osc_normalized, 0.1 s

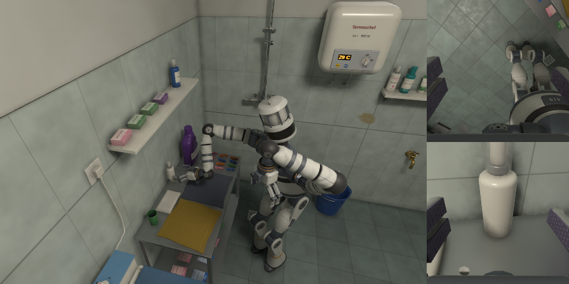R 485 -434 799, 59 -76 -26, -79 -61 0, 114. L 340 220 1133, 0 0 -100, 0 -100 0, 120. Camera 829 726 1895, -38 -72 -59, -87 49 -3

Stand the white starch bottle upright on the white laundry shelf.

[0.046, -0.066, -0.026, 0.005, 0.002, 0.006, -0.23, 0.000, 0.000, 0.000, 0.000, 0.000, 0.000, -1.00]
